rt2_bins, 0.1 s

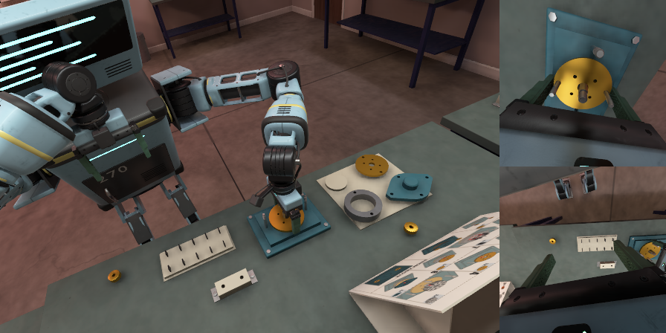R 299 7 298, 0 0 -100, 0 100 0, 110. L 506 317 44, 0 0 -100, -98 18 0, 99. Base. Camera 907 61 676, -68 30 -67, 53 83 -16

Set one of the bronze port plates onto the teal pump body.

0 128 128 128 128 128 128 0 127 128 126 128 128 128 50 128 128 128
